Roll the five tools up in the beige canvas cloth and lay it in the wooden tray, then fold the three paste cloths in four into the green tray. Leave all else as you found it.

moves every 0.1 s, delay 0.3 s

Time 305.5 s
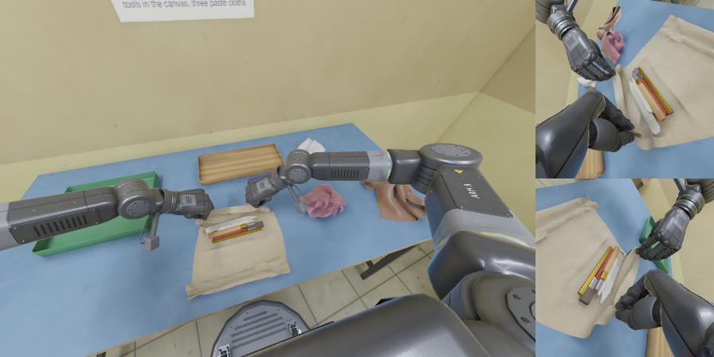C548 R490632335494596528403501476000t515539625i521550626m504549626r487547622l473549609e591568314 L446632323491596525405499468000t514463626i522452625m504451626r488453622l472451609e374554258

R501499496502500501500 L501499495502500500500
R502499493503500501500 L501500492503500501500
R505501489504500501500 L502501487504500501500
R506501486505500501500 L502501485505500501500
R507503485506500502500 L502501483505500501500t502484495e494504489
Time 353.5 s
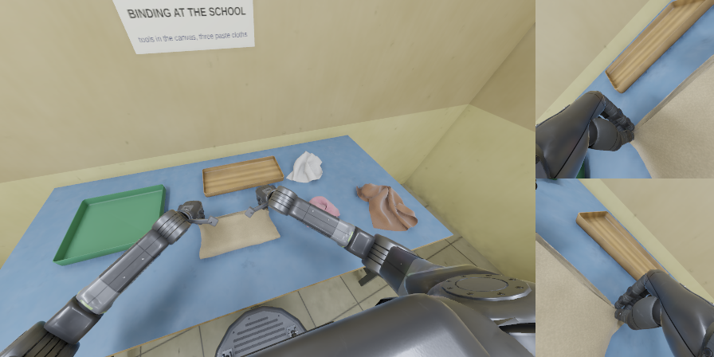C546 R493657358499599511457489589000t516538625i523550626m504550626r487547622l472549610e574619289 L434657338496599511511511401000t515462626i522450626m504448626r487454622l472451609e395614243

hold
hold
hold
hold
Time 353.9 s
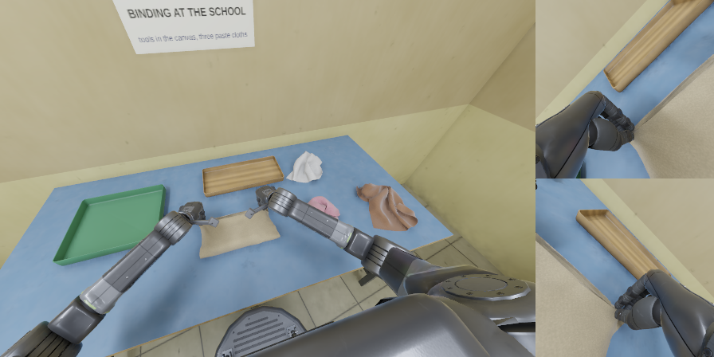C546 R493658358499599512457489589000t516538625i523550626m504550626r487547622l472549610e574619288 L434659339496599511511511401000t515462626i522450626m504448626r487454622l472451609e395614243

hold
hold
hold
hold
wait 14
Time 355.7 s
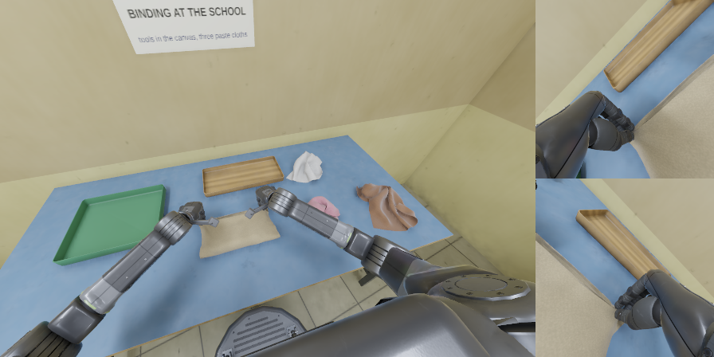C546 R493658358499599512457488589000t516538625i523550626m504550626r487547622l472549610e574619288 L434659339496599511511511401000t515462626i522450626m504448626r487454622l472451609e395614243

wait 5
R501501500499500500500m500496498l500501500 L499500500r500499500
R501502501498500500500t500507497i498497499m500502499r500506500l499505500 L499502501499500500500t501492497i499502499m500498499r500494500l499495501
R500502501498500499500t499495499i499512502m499512500r499513500l498514501 L499502501498500500500t501504499i499490501m500489500r499483502l498486501
R500502501498500499500t499487499i500517500m500514500r499520500l500520500 L500502501497500499500t500512499i500483501m500488500r499481501l500480500
R499503500497500499500t499484500i501517500m500516500r500514500l501518500 L501502501497500499500t501514499i499481500m500485500r500483499
Rt500489500i499512499m500511500r501509499 L500502501498500499500i499485499r501490499l501492499
R500501499i499506499m500506500r501506500l501505499 L500501500t500505500i499493498r501495499l501495499
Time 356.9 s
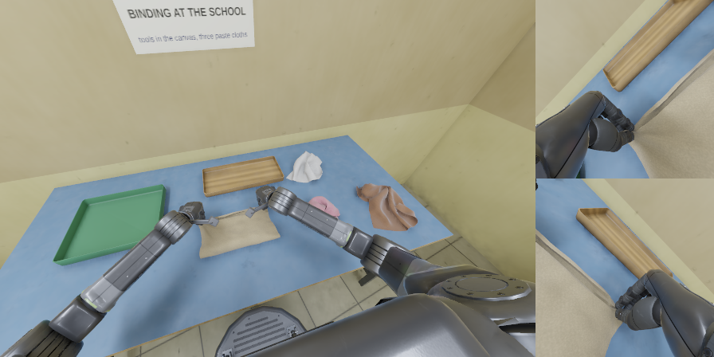C546 R493659359499599510457490590000t516540624i522551626m504553625r487552622l471554610e573619289 L434660339496599510511510401000t514463625i522450626m504445625r487447622l471446610e396614243

hold
hold
hold
hold
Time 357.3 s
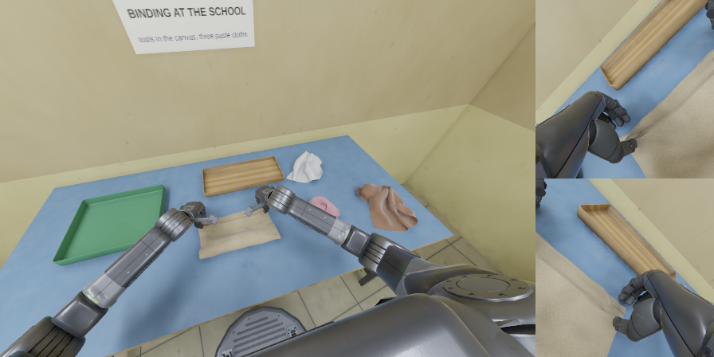C546 R493661359500600507457493590029t515524624i521569626m504569625r487568622l472572609e572619289 L434661339498600507511507401030t515476624i521430625m504431625r487430622l472430609e396614244

hold
hold
R500498499
L501498498
hold
R500499499 L500499499
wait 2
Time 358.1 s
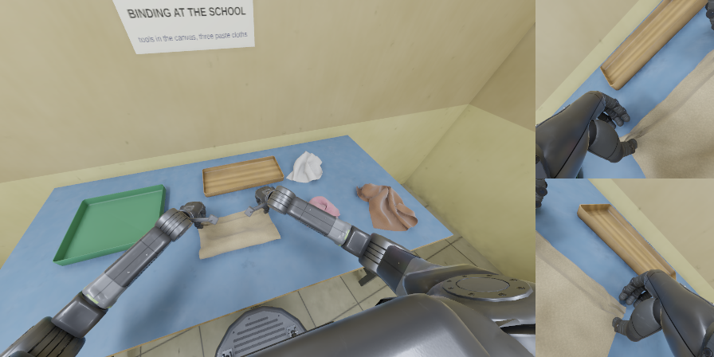C546 R493661359500600507457493590030t515524624i521569626m504569625r487570622l473572609e573619289 L434661339498600507511507401031t515476625i521430625m504430625r487430622l472428609e396614244

R500494498499500500500t500495500i500505500m500505500r500505500l500505500 L501493499t500505500i500494500m500494500r500494500l500494500
R499489498t500490500i500511500m500511500r500510500l500510500 L502488499499500499500t500511500i500489500m500489500r500489500l500489500
R498482498499500501500t500485500i500515500m500516500r500513500l500515500 L502482498t500516500i500484500m500484500r500484500l500484500
R498480496498500501500t500482500i500517500m500518500r500515500l500515499 L503481497499500498500t500518500i500483500m500483500r500485500l501487500
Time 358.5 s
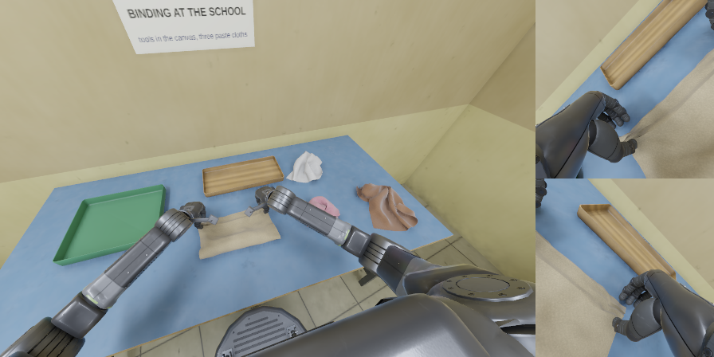C546 R493660358500600507457493590030t515524624i521569626m504569625r487570622l473572609e572619289 L434661339498600507511507401031t515476625i521430625m504430625r487430622l472428609e396614244

R498480493498500502500t500483500i500516500m500516500r500517500l500514498 L506481494499500497500t500516500i500485500m500484500r500485500l501489498
R497484489498500503500 L509485491500500496500m500490500r500490500
R497488484498500504500l500505498e506499499 L512488487500500496500l500494498e496499496
R496491480497500504500l500502499 L515491485500500495500
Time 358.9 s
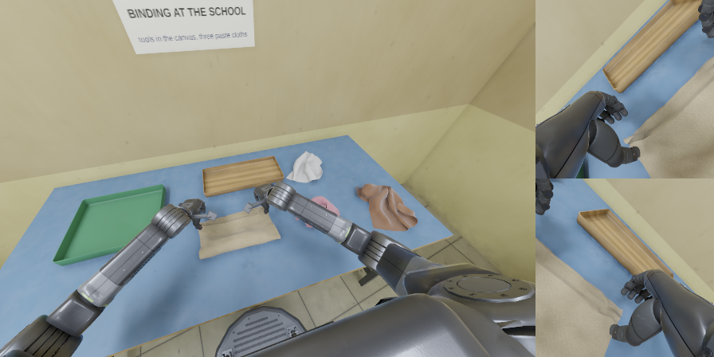C546 R492654357499600505457495590065t515507624i521587626m504588626r487586622l472590609e573618291 L435655339500600506512506401067t515494625i521412625m504412625r487412622l472410609e394612245

R496493478497500505500 L516493484500500495500
R495494477497500505500 L517494484501500495500
R496495477498500505500 L517495484501500495500
R496496477498500505500 L517495483501500495500
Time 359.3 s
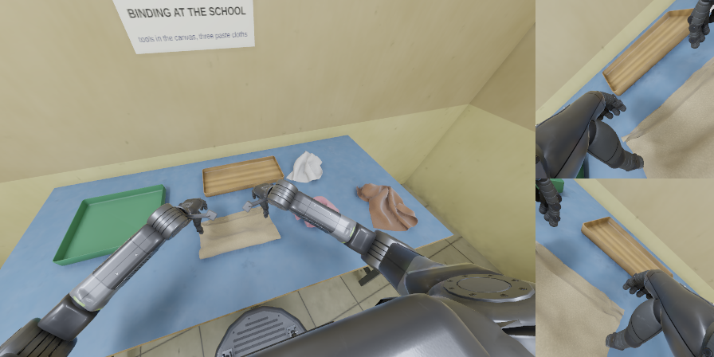C546 R490650351494600502457496590081t515498624i521595626m504595626r487596622l473595607e575618290 L440650334506600506512505401081t515501625i521405625m504405625r487405622l473404606e393613243

R496497477498501505500 L516497483500499495500
R495499477498501504500 L516498482500499495500
R495500477498501504500 L517501482500499495500
R496501477498500504500 L517502483501500495500
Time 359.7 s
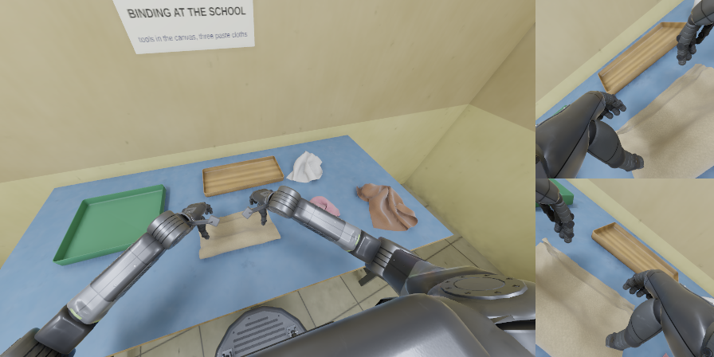C546 R488648342487599499458495590081t515498624i521595626m504595626r487596622l473594607e577620285 L447649328513599507513505401081t515502625i521405625m504405625r487405622l473404606e394615239

R497502479498500504500 L515502485501500496500
R498502483498500503500 L512501487500500497500
R498501488 L509501489500500498500
R498500492499500501500 L506501493500500498500
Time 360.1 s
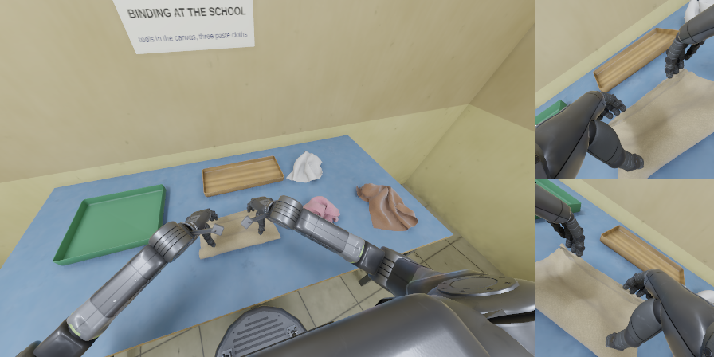C546 R486648333481598497459495591081t515498624i521595626m504595626r487596622l473594607e578623280 L454649321519598508514505401081t515502625i521405625m504405625r487405622l473404606e396618234

R499500496 L503500496
hold
hold
R500499500
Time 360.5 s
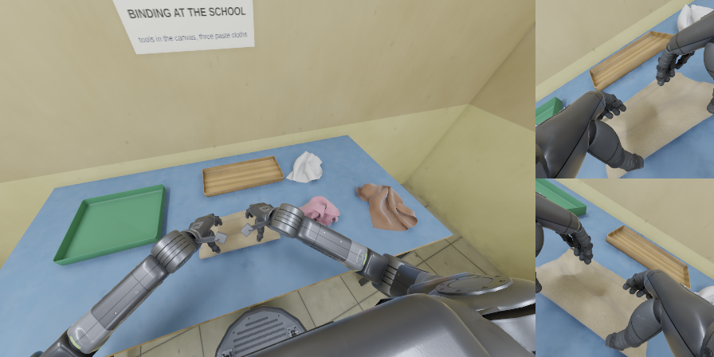C546 R485649329479598495459495591081t515498624i521595626m504595626r487596622l473594607e578624278 L457650317522597508514505401081t515502625i521405625m504405625r487405622l473404606e396619232

hold
hold
hold
L500500501
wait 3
R500502499 L500502499
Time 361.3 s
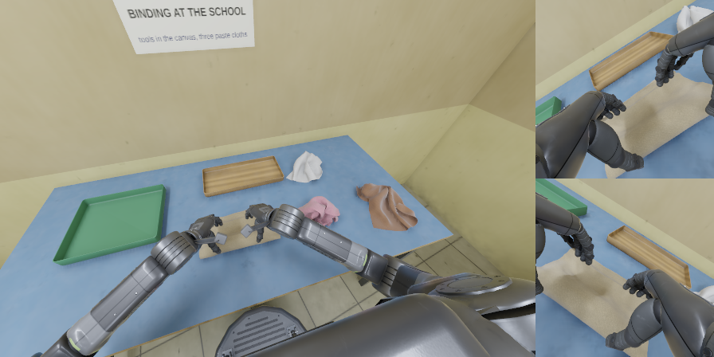C546 R485649329479598495459496591081t515498624i521595626m504595626r487596622l473594607e578624278 L457650317522597508514505401081t515502625i521405625m504405625r487405622l473404606e396619232

R500506498 L500506497e498499498
R501510496 L500510496
R501512496 L500511496
R501513496 L500513497
R500514498 L501514497
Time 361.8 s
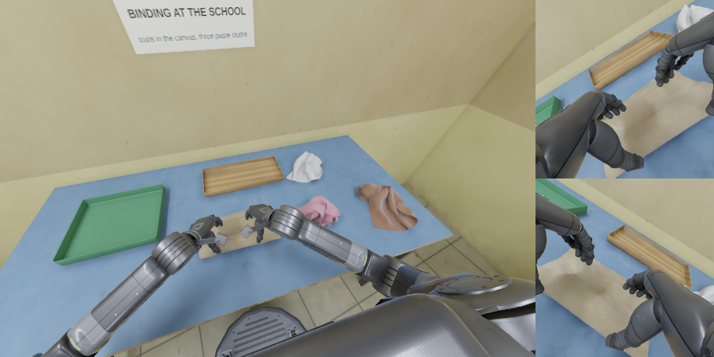C546 R485651328479598495459496591081t515498624i521595626m504595626r487596622l473594607e578624276 L457651317522597508514505401081t515502625i521405625m504405625r487405622l473404606e396619231

R500514499 L501513499
R500513499 L501513499
R501512499 L501512499
R500510500 L501510499
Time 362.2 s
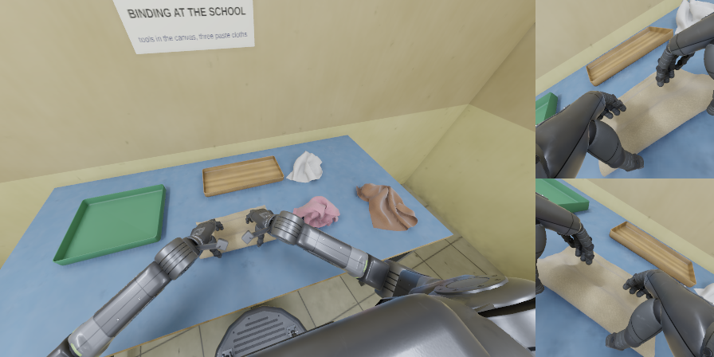C546 R486656327479598495459496591081t515498624i521595626m504595626r487596622l473594607e579625274 L457657316522597508514505401081t515502625i521405625m504405625r487405622l473404606e397620229

R500507500 L501507500
R500505500 L500505500
hold
hold
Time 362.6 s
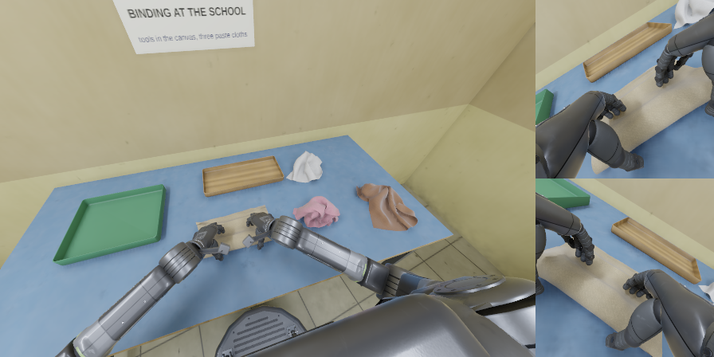C546 R486661327479598495459496591081t515498624i521595626m504595626r487596622l473594607e579625272 L457661316522597508514505401081t515502625i521405625m504405625r487405622l473404606e398621228

hold
Rt500503500i500499500m500498500r500499500l500497501 Lt500498500i500504500m500503500r500502500l500501500
Rt500509500i500494500m500492500r500493500l500491502 Lt500493500i500509500m500508500r500508500l500505502
Rt500512500i500490500m500488500r500489500l500487502 Lt500489500i500513500m500512500r500511500l500508503
Rt500512500i500490500m500488500r500489500l499490500 Lt500490500i500513500m500512500r500511500l500511502
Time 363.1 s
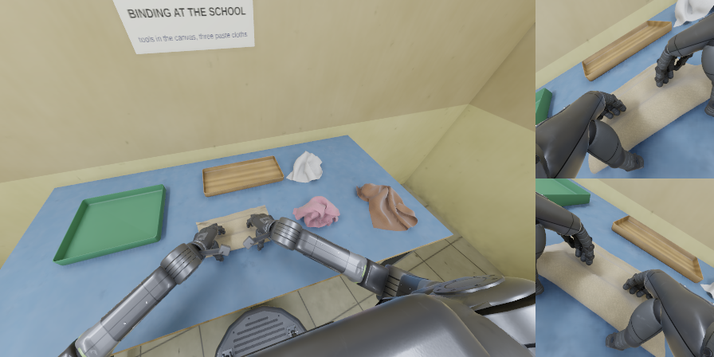C546 R486662327479598495459495591081t515498624i521595626m504595626r487596622l473594607e579626272 L457662315522597508514505401081t515501625i521405625m504405625r487405622l473404606e398621227

Rt500511500i500490500m500488500r500489500 Lt500490500i500513500m500512500r500511500l500514501
Rt500511500i500490500m500488500r500488500l499494499 Lt500490500i500512500m500512500r500512500l500512500
Rt500510500i500490500m500487500r500488500l500490500 Lt500490500i500512500m500512500r500512500l500511500
Rt500509500i500488500m500492500r500488499l500495500 Lt500491500i500505500m500510500r500511500l500510500
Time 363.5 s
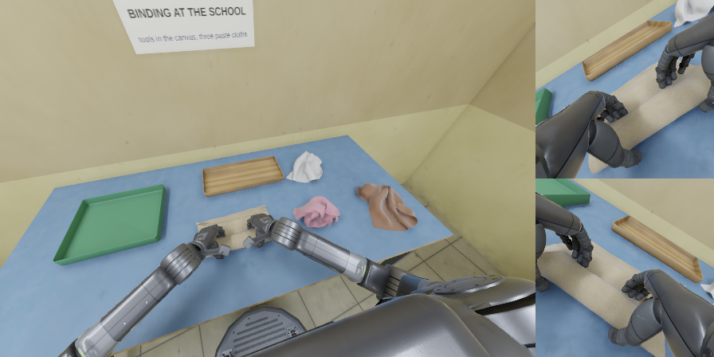C546 R486662327479598495459496591058t515511624i521585626m504582626r487585622l473579610e579626272 L457662315522597508514505401057t515491625i521420625m504418625r487416622l473414609e398621227

Rt500499500i500493499m500498499r500494499l500495500 Lt500490500i500503500m500505500r500506500l500505500
Ri500492499r500495500 Lt500498499i500503499m500501499r500506500l500506500
R501501500t500506499i499494499m500495499r500496500l500496500 L500501500t501492499i500508499m500503499r500506500l500505500
Rt500511499i499493499m500495499 Lt501491498i500509499m500504499l500505500
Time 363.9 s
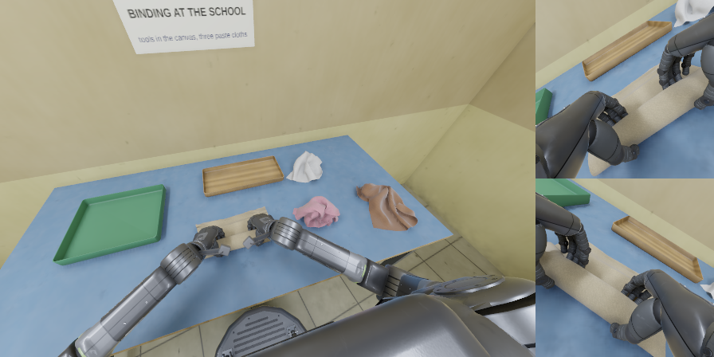C546 R486661327479598495459495591045t515515625i521576626m504574627r487572622l472571609e579626272 L457662316522597508514505401041t515485625i521427626m504430626r487429622l473427609e398621227

Ll500503500
hold
hold
Lt500489499m500503499
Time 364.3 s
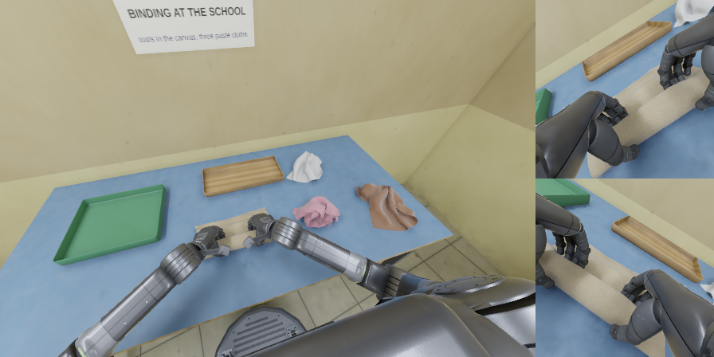C546 R486661327479598495459495591045t515513625i521574626m504573626r487566622l472568609e579626272 L457662316522597508514505401041t515485625i521428626m504431625r487434623l472434609e398621227

hold
hold
hold
hold
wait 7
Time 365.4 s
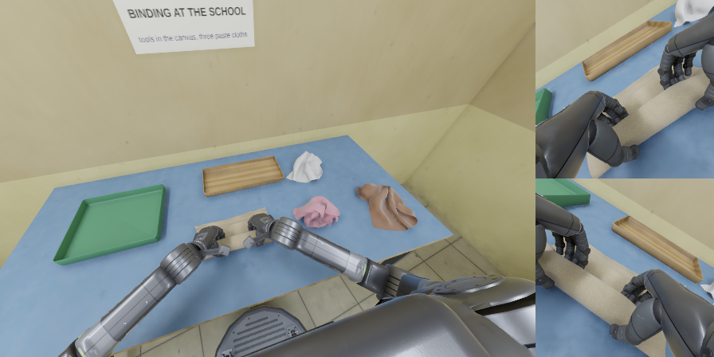C546 R486661327479598495459496591045t515513625i521574626m504573626r487566622l472568609e579625272 L457662316522597508514505401041t515486625i521429626m504431625r487435623l472435609e398621227

R501498500 L500498500
R501496501 L500496500
R500493501 L499493501
R500490502 L499491501r500503499l500501500
R500489502t500508499i500494499m500496500r500498500l500498500 L499491501t500492499i500506499m500503500r500503499l500502500
R500488502t500505499i500495499m500496500r500497500l500497500 L499489502500500500500t500493499i500506499m500503500r500503499
R499489502499500500500t500504499i500496499r500497500l500496500 L500488502499500500500t500493499i500506499l500502500
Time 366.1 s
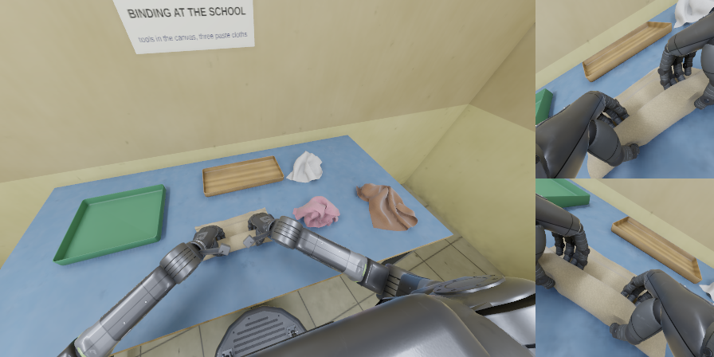C546 R486660327479598495459496591035t515520624i521570625m504570625r487565621l472568609e579625273 L457660316522597508514505401033t516480624i521432626m504433625r487436622l472435609e398620228

R499489502t500504500i500497500m500497500r500497500e499496509 L500487502t500493499i500505499m500503500r501503500l500502500
R499490503499500500500t500503500i500497500m500498500r500497500l500497500 L500488502498500499500t500494499i500504499r500503500l500503500
R499490502498500500500t500503500m500497500 L499489503m500503500r500503500
R499491502t499499501i500503501m500502500r500506500l501506500 L499491503t499500501i500495501m500496500r500493500l500493500
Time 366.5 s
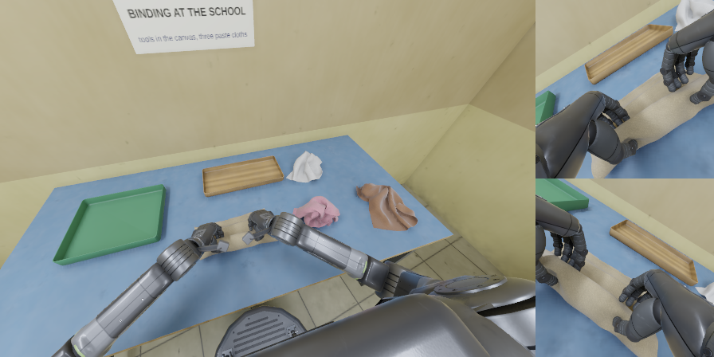C546 R486656328479598495459496591024t516526623i521564624m504565625r487563621l472564609e579625275 L457656316522597507514504401024t516475624i521437625m504436625r487439621l472437609e397620230

R500491502t499499501 L499492502499500500500r500493500l501493500
R500494501499500499500 L500494501r500493500l501493500
R500495501l500502500 L500495501l500497500
hold
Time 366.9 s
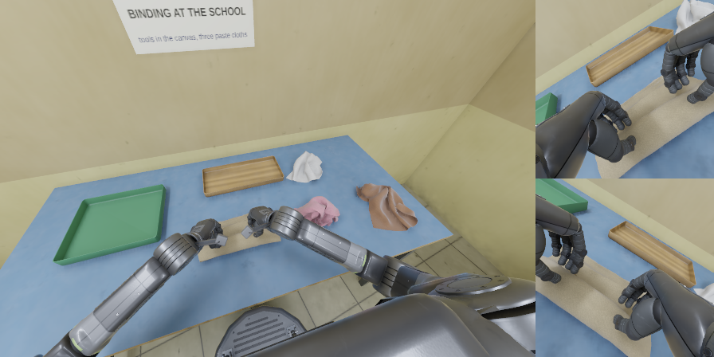C546 R485652329479597493459498591020t516528624i521563625m504563625r487561621l472563609e578624277 L457653317523597506514503401018t516471623i521439624m504438625r487440622l472439609e397619231

hold
hold
hold
R501499498501500501500t500498500i500503500m500503500r500502500l500502500 L501499498501500500500t500503500i500497500m500497500r500497500l500497500
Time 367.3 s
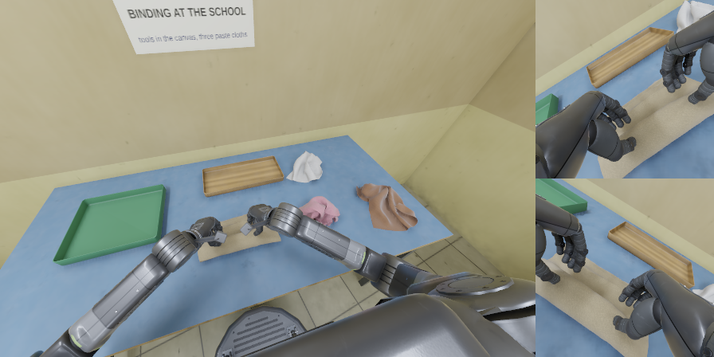C546 R485651329480598492459499591024t515527624i521566626m504566625r487567622l473569609e578623278 L457651317523597505514502401024t515473624i521434625m504433625r487433622l472431609e396619232

R502498496502500501500t500492500i500508500m500508500r500508500l500508500 L502498495502500500500t500508500i500491500m500492500r500491500l500491500
R502499494503500501500t500487500i500513500m500513500r500512500l500513500 L502498494502500501500t500514500i500486500m500487500r500488500l501488500
R502499494t500483500i500517500m500516500r500513500l500517500 L502499493502500501500t500517500i500483500m500484500r501487500l500483500
R501502493t500482500i500518500m500518500r500515500l500514499 L502502494t500518500i500483500m500482500r500485500l500484498
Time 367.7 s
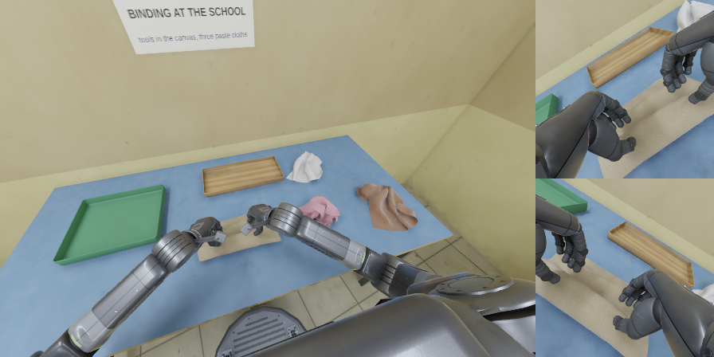C546 R485651329479598492459499591025t515527624i521567626m504567625r487567622l473569609e578623278 L457651317523597505514502401025t515473624i521433625m504433625r487433622l472431609e396619232

R501502495t500483500i500516500m500516500r500517500l500512497 L501504494t500517500i500484500m500484500r500483500l500486497
R501502496m500511500l500508497 Lr500487500l500492497
Rr500508500
R500500500
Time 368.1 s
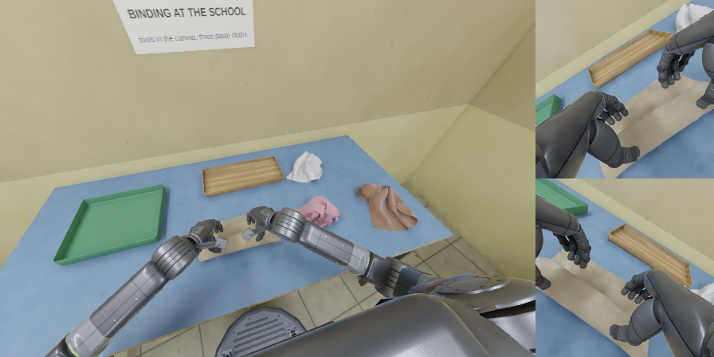C546 R486651326478598495459496591066t515507625i521588626m504587625r487585622l472589609e580624275 L457652315522597508514505401066t515493624i521412626m504412625r488415622l472410609e396619229

hold
hold
R500502500 L501503500e498499501
R501506500 L501506500
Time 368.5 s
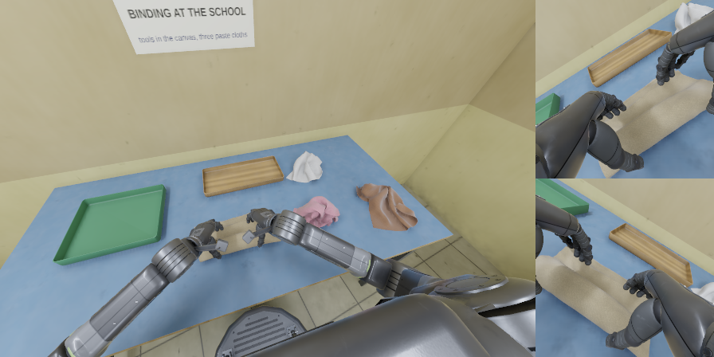C546 R486651326478598495459496591081t515498625i521595626m504595625r487596622l472595607e580624275 L457652314522597508514505401082t515502624i521405626m504405625r488405622l472404606e396619229

R501511499 L500510500
R501514499 L500512500
R500515499 L501514500
R500514500 L501514499
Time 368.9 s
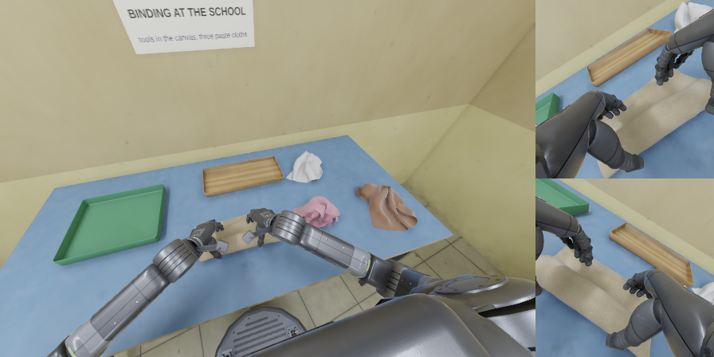C546 R486652326478597495459496591082t515498625i521595626m504595625r487596622l472596607e580624275 L458653314522597508514505401082t515502624i521405626m504405625r488405622l472403606e396619229

R499512500 L500513499
R499510500 L500511500
R500508500 L500508500
R501505501 L500504500
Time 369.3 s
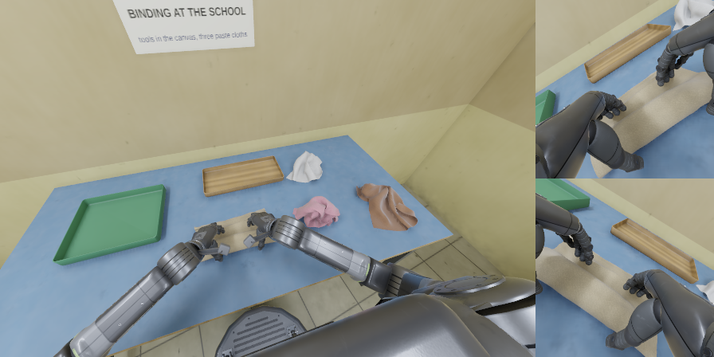C546 R486659326478598495459496591082t515498625i521595626m504595625r487596622l472596607e580625272 L458659314522597508514505401082t515502624i521405626m504405625r488405622l472403606e397620227

hold
hold
hold
Rt500502500i500499500m500497500r500498500l500498501 Lt500497500i500502500m500503500r500502500l500502501
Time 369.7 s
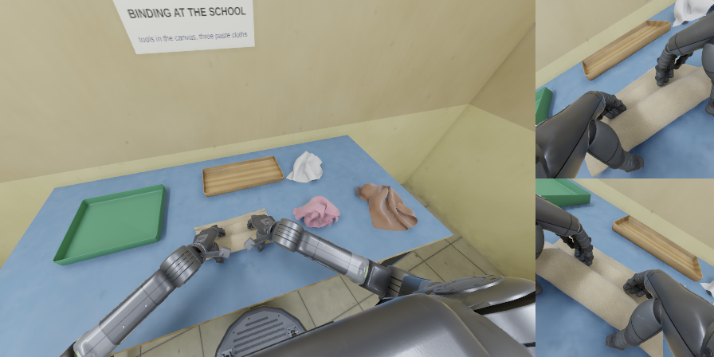C546 R486662326478597495459496591082t515498625i521595626m504595625r487596622l472596607e580625271 L458662314522597508514505401082t515502624i521405626m504405625r488405622l472403606e398621226

Rt500504500i500497500m500495500r500496500l500496502 Lt500495500i500504500m500505500r500504500l500504502
Rm500495500 Lt500495500m500505500r500505500
Rt500504500i500497500m500495500r500496500l500496502 Lt500495500i500504500m500505500r500505500l501504502
Rt500504500i500497500m500495500r500496500l500495501 Lt500495500i500504500m500505500r500505500l501504501
Ri500497500m500495500r500496500l500494501 Lt500495500i500504500m500505500r500505500l500504501
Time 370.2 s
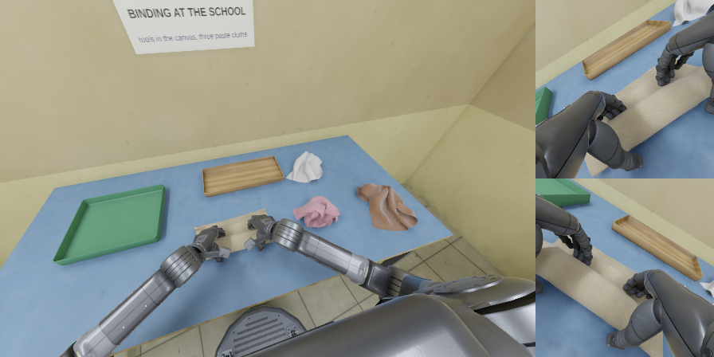C546 R486662326478598495459496591075t515501625i521592626m504591625r487593622l472592608e580625271 L458662314522597508514505401074t515498624i521408626m504409625r488408622l472407608e398621226

Rt500504500i500497500m500495500r500496500l500497500 Lt500495500i500504500m500505500r500505500l500504500
Rt500503500i500496500m500495500r500495500l500501499 L500500500t500496500i500504500m500505500r500505500l499501499
Rt500504500m500495500r500495500 Lt500496500i500504500m500505500r500505500l499499499
Rt500503500i500496500m500495500r500495500l499503498 Lt500496500i500504500m500505500r500505500l499497498
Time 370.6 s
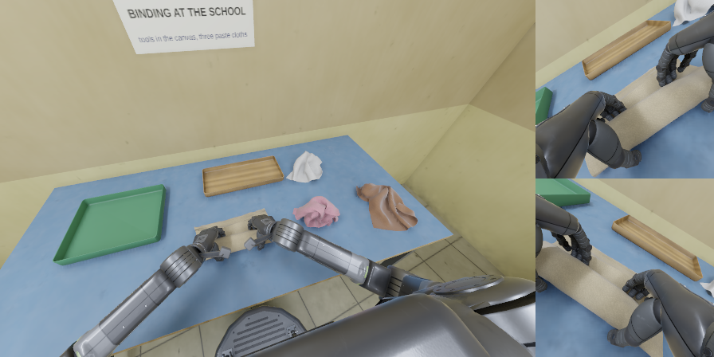C546 R486662326478598495459496591068t515505625i521589626m504586625r487589622l473584611e580625271 L458662314522597508514505401065t515493624i521412626m504414625r488413622l473414610e398621226

Rt500504500i500496500m500495500r500495500l499503498 Lt500496500i500504500m500505500r500505500l499497498
Rt500504500i500496500m500495500r500495500l499503498 Lt500496500i500504500m500505500r500505500l499497498
Rt500504500i500496500m500495500r500495500l499508498 Lt500496500i500505500m500505500r500505500l499492498
Rt500504500i500496500m500495500r500495500 Lt500496500i500505500m500505500r500505500
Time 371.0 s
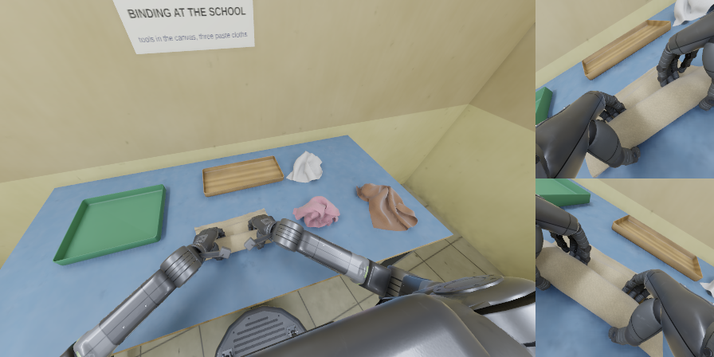C546 R486662326478598495459496591057t515509625i521584626m504579625r487582622l473582611e580625271 L458662314522597508514505401054t515488624i521417626m504421625r488420622l473417611e398621226

Rt500504500i500495500m500495500r500495500 Lt500496500i500505500m500505500r500505500
Rt500504500i500495500m500495500r500495500 Lt500496500i500506500m500505500r500505500
R500500499t500504500i500495500m500495500r500494500 Lt500496500i500506500m500505500r500505500
Rt500505500i500494500m500494500r500494500 Lt500496500i500506500m500505500r500505500
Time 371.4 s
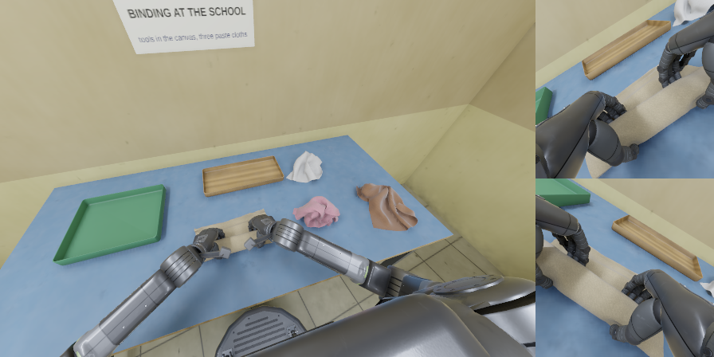C546 R486662326478598495459496591048t515514625i521579626m504574625r487576622l472590609e580625271 L458662314522597508514505401044t515483624i521423626m504426625r488426622l472410609e398621226

Ri500494500m500494500r500494500 L500500500i500507500m500506500r500505500
R500500500t500501499i500493499m500498499r500494500 Lt500499500i500508500m500506500r500506500
Ri500492500r500494500 Li500509499m500507499r500506500
Rt500501500r500494500 Lt500498500i500503499m500507499r500506499
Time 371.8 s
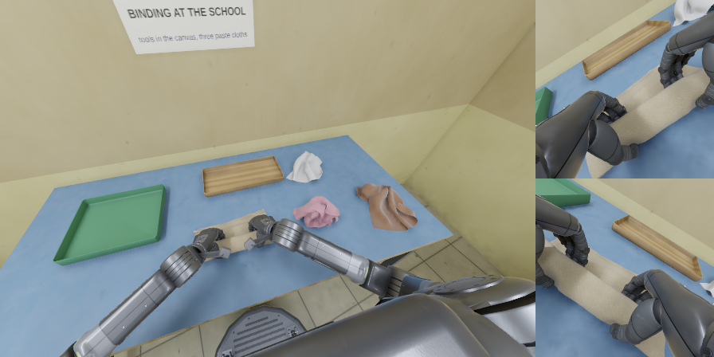C546 R486661326478597495459496591045t515514625i521575626m504573626r487570622l472590609e580625271 L458662314522597508514505401041t515484625i521426626m504429626r488431622l472410609e398621226

Ri500498499m500499499r500500499 Lt500498500m500507499r500507499
Rt500508500i500496499m500497500r500501499 Lt500498499m500507499r500506499
Rt500513499i500494498m500496499 Lt499496500i500502500m500502499r500502500
Rt500515498i500492498m500495499 Lt500491499i500504499m500502498
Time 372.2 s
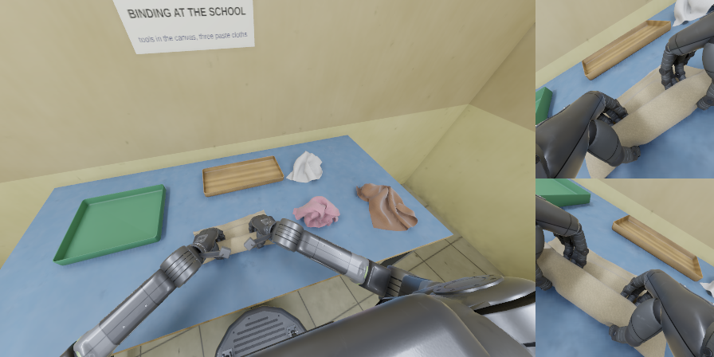C546 R486661326478597495459496591046t516511625i521572626m504571625r487563622l472590609e580625271 L458662314522597508514505401041t516488625i521430626m504434626r488437622l472410609e398621226

R500500500501500500500 Lt500486499i500506499m500503498
Rt500511499i500493499m500497499 Lt500484498i500507498
Rt499509499i500494499
hold
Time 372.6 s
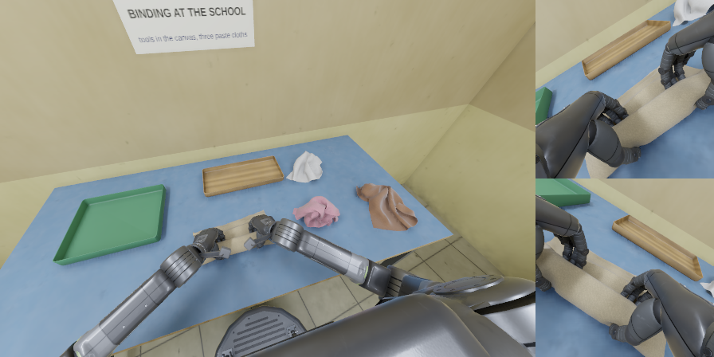C546 R486661326478598495459496591044t516513624i521572626m504571625r487565621l472590609e580625272 L458662314522597508514505401041t516488625i521431625m504434626r488437622l472410609e398621227

Lt499489499i499505499r500502499
Lt499492499i500504499m500503499
hold
hold
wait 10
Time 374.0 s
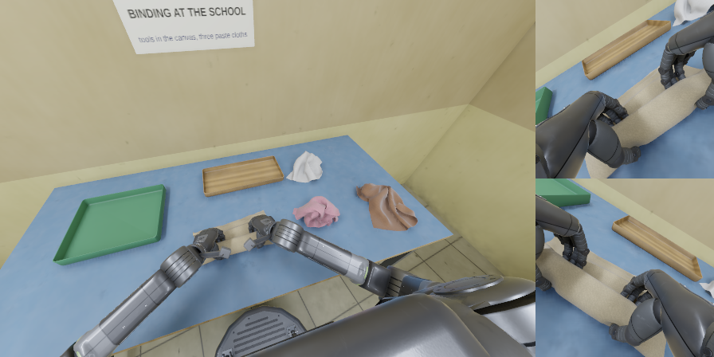C546 R486661326478598495459495591044t516513624i521572626m504571625r487565621l472590609e580625271 L458662314522597508514505401041t516489624i521431625m504434626r487437622l472409609e398621226

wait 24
L500499500
R500498500 L500497500
R500497500 L500496501
R500495501 L500495502
R500495500r500499500 L500494501
R500494500t500508499i500494499m500497499 L500494500
